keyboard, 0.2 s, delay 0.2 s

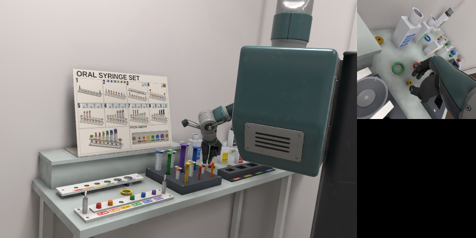R 158 367 1272, -1 100 -1, 39 1 92, 23, tips 15 27 124, 24 66 125, 6 66 125, -10 40 66, -22 39 60. Base. Camera 411, 1 15 99, 100 -10 0

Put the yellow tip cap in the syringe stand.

> f7 x12 thumb 0 1 0 index 0 -3 0 middle 0 -3 0
